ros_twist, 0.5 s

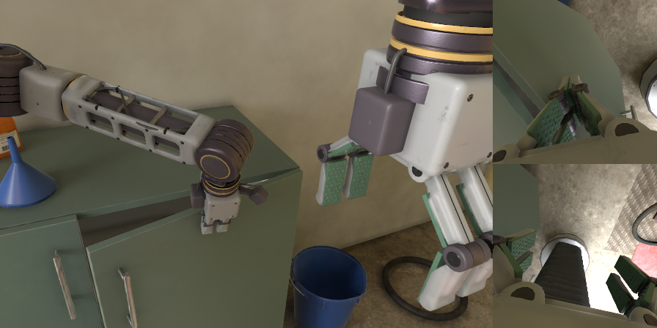R 507 29 1101, 0 0 -100, 0 -100 0, 112. L 496 421 820, 5 37 -93, -16 -92 -37, 0. Camera 298 -136 1306, 37 78 -50, 91 -41 4

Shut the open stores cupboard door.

right_twist: {linear: {x: 0.000, y: 0.000, z: 0.000}, angular: {x: 0.00, y: 0.00, z: 0.00}}
right_gripper: {position: 0.112}
left_twist: {linear: {x: -0.014, y: 0.048, z: 0.000}, angular: {x: 0.05, y: -0.02, z: 0.13}}
left_gripper: {position: 0.000}
